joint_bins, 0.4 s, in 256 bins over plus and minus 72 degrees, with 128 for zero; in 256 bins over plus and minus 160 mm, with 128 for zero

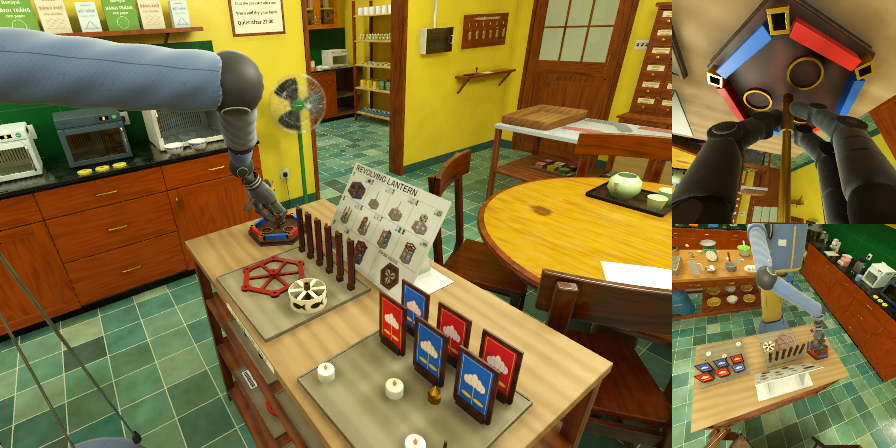R joints 82 13 -115 83 -45 -28 50, 889 80 62, 45 12 -88, -28 96 -2, 0, tips 0 -12 176, 15 16 176, -15 4 176. Torso joints 894. Base. Camera 307 -1088 679, 52 72 -45, 80 -60 -5

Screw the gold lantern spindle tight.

124 121 135 121 108 119 161 0 128 128 128 128 128 128 128 128 128 128 128 128 128
